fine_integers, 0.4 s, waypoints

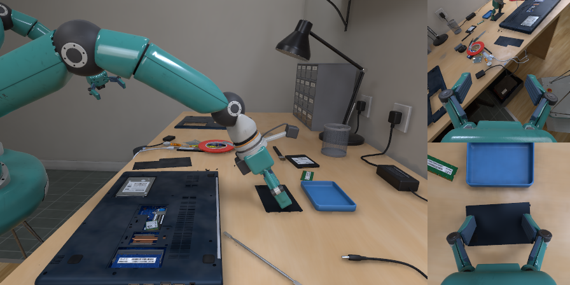R 607 -615 11, 42 -33 -85, -63 -78 0, 86. L 496 90 197, 18 -87 -46, -95 -2 -32, 96. Camera 140 -926 300, 62 73 -29, 76 -65 0
60693,-61473,1123,26913,-9523,7791,8559,49642,8999,19679,14955,-17766,12453,9600

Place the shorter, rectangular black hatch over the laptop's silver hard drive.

59827,-61257,523,25137,-12565,7176,8500,49638,8946,19687,14959,-17771,12449,9598
